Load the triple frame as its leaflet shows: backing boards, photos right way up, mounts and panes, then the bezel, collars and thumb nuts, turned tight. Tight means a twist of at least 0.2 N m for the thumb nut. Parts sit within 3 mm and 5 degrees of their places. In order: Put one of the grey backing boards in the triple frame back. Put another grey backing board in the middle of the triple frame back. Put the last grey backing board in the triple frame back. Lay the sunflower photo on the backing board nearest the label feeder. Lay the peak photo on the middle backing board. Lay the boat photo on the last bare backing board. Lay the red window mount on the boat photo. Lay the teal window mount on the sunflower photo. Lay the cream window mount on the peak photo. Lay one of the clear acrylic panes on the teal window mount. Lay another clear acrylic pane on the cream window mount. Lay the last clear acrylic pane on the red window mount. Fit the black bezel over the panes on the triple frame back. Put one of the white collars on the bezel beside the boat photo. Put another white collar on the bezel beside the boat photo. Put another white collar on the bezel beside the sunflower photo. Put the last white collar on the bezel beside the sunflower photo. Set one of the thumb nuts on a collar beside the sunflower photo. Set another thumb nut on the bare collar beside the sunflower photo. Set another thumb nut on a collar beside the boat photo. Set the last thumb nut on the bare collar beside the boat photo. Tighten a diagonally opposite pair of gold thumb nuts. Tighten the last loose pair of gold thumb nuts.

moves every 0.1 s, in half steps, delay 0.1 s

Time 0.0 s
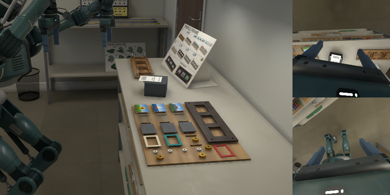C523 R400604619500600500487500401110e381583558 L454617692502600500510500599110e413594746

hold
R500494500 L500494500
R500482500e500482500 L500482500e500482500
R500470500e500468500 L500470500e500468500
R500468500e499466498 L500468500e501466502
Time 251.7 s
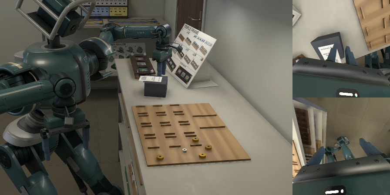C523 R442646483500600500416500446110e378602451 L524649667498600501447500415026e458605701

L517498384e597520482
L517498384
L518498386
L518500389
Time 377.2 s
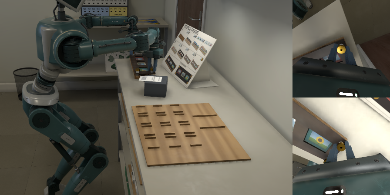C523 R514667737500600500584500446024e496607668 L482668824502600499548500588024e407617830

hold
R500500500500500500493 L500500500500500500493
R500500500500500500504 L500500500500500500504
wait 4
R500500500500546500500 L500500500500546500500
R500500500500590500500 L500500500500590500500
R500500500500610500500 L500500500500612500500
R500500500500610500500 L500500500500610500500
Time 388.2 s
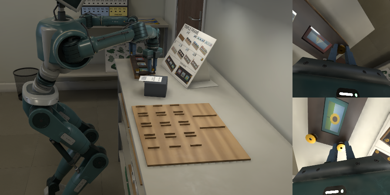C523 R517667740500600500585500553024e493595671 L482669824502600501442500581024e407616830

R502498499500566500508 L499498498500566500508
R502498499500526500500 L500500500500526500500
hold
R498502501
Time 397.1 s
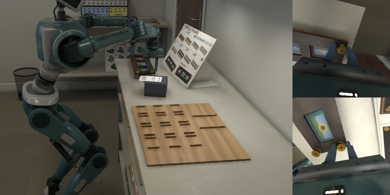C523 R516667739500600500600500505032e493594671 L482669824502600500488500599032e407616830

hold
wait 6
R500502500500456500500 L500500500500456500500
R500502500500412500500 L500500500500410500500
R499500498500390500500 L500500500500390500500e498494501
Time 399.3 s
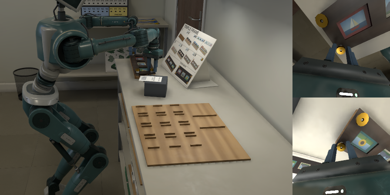C523 R513668745501600500415501553032e495603669 L483669825498600501453500412032e407617830

R501502502500388500500 L500500500500388500500
R501500502500388500500 L500500500500388500500
R500500500501390502500 L500500500500390500500
R500500500500388500500 L498500501500390500500
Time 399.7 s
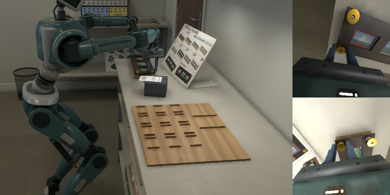C523 R510668743501600500403501475032e495604669 L482669825498600499531500405032e407617830

R500500500500388500500 L498500501500388500500e498496501
R500500500500388500500 L499500503500388500500
R502500499500388500500e500500500 L501498502500388500500
R499500498500388500500 L500500500500388500500
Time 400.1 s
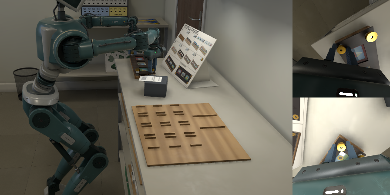C523 R510668741500600500450500413032e496606669 L481669826499600498590500456032e407617830

R497500499500390500500 L499500498500388500500
R500500500500388500500 L499500498500388500500
R502500499500388500500 L502500499500388500500
R500500500500390500500 L503500501500390500500e500494500
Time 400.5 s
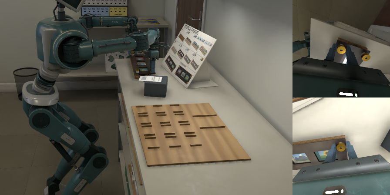C523 R511668738500600501529501404032e496607668 L481669825501600498593500536032e407618830

R500500500500396500500 L501500502500396500500
R500498500500432500500 L498498501500432500500
hold
R500500500499496498500 L500500500500496500500
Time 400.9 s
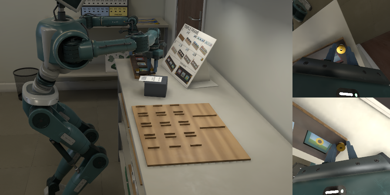C523 R514668738499600500583501444032e496608668 L482669825502600499550500586032e407617830

R500500500499500498483 L500502500500500500483
R500500500500500500500
L500500500
hold
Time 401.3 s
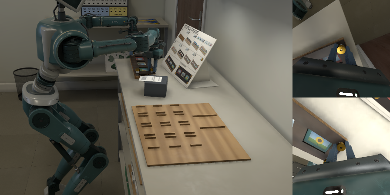C523 R514668738500600500584500446024e496608668 L482669825502600499548500587024e407617830

hold
hold
R500500500500544500500 L500500500500544500500
R500500500500590500500 L499500498500588500500
R500500500500610500500 L499500498500608500500
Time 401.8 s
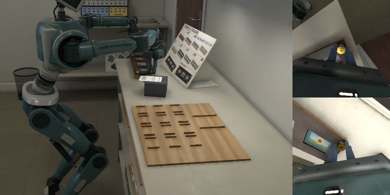C523 R513668738500600500577500437023e496608668 L482669825502600499558500582024e407617830

R500500500500610500500 L499500498500610500500
R500500500500610500500e498488501 L499500498500610500500
R500500500500610500500 L499500498500610500500
R500500500500610500500 L499500498500610500500
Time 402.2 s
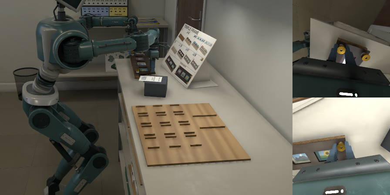C523 R511668739500600500509500400023e496607668 L481669825501600498599500516024e407617830

R500500500500610500500 L499500498500610500500
R500500500500610500500 L499500498500610500500
R500500500500610500500 L501500497500610500500e500494500
R500500500500610500500 L501500497500610500500
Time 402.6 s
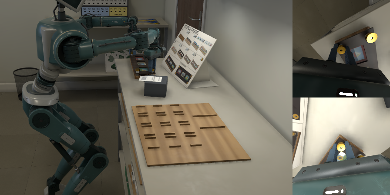C523 R510668741500600500435500424023e495605669 L482669826499600498581500441024e407618830

R500498500500610500500 L501500497500608500500
R500498500500610500500 L501500497500608500500
R498500501500610500500 L501500497500610500500
R498500501500610500500 L501500497500610500500
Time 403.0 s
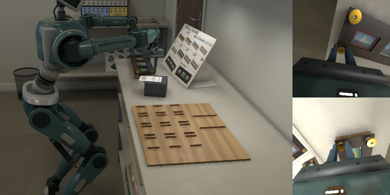C523 R511668744500600500400500494023e495604669 L482669826498600499515500401024e407617830

R498498501500610500500e496486502 L501500497500610500500
R498498501500610500500 L501500497500610500500
R497498499500610500500 L501500497500610500500e498490501
R499498498500610500500 L501500497500610500500
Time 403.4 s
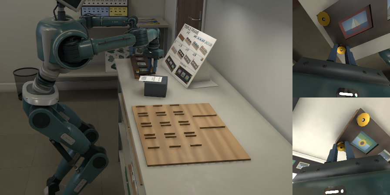C523 R513668745500600500426500567023e495602669 L483669826498600501440500420024e407617830

R499498498500610500500 L501498497500610500500
R500498500500610500500 L501500497500610500500
R500498500500604500500 L501500497500604500500
R500498500500570500500 L501500497500570500500
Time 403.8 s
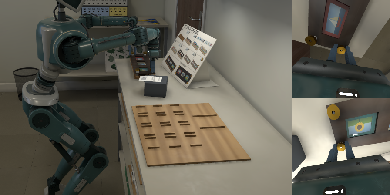C523 R516668744500600500495500600024e494600670 L483669825499600502401500485025e407616830

hold
R500500500500506500500
hold
R500500500500502500515 L501498502500500500514
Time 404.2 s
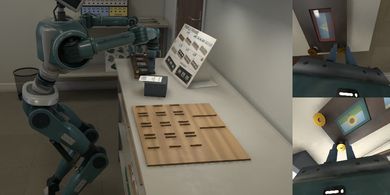C523 R516668743500600500525500597025e494599670 L483669824500600502401500515025e407616830

R500500500500502500509 L501498502500500500509
hold
hold
R500494500 L500496500
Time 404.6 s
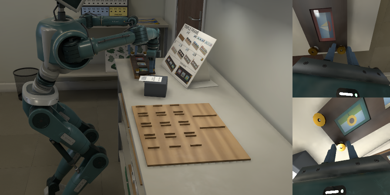C523 R516668743500600500526500597034e494599670 L483669824500600502401500515034e407616830

R497468499e496476497 L500472500
R496438497 L501444502
R499412494 L499414498
R498402492 L494400492
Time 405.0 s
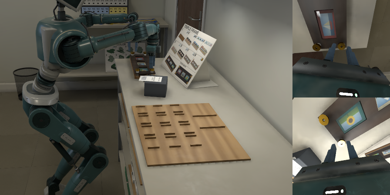C523 R516659743500600500526500597034e494595669 L483661825500600502401500515034e408614830

R478408476 L472406477
R452430453500500500536 L448428458500502500536
R438464435 L429458443
R435490430 L420482436
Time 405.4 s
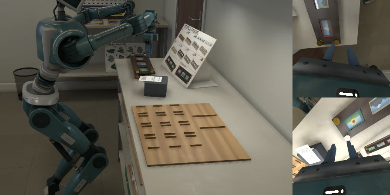C523 R510642736501600500526500597040e492585662 L476644818501600502401500516044e405608830

R439502437 L427498444
R449498450 L442502459
R469498471 L467504477
hold
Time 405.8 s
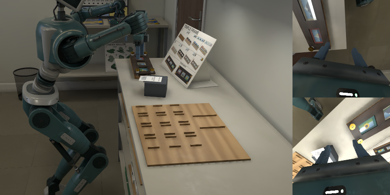C523 R498641724501600500526500597070e492581648 L462642808501600503401500516070e394609832

R499502498
hold
hold
hold
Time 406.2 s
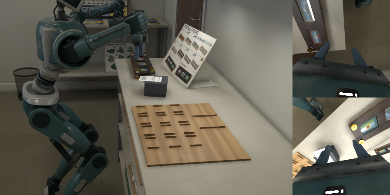C523 R497641724500600500526500597070e492581647 L461643808500600502401500516070e393609833

hold
hold
hold
hold
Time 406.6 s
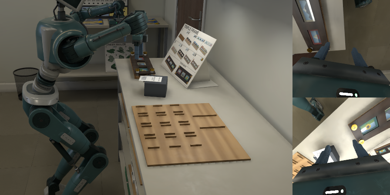C523 R497641724500600500526500597070e492581647 L461643808500600502401500516070e393609833

hold
hold
hold
hold
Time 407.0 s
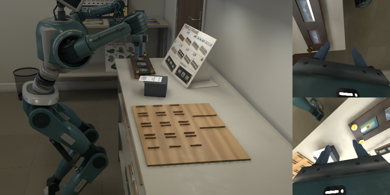C523 R497641724500600500526500597070e492581647 L461643808500600502401500516070e393609833

done
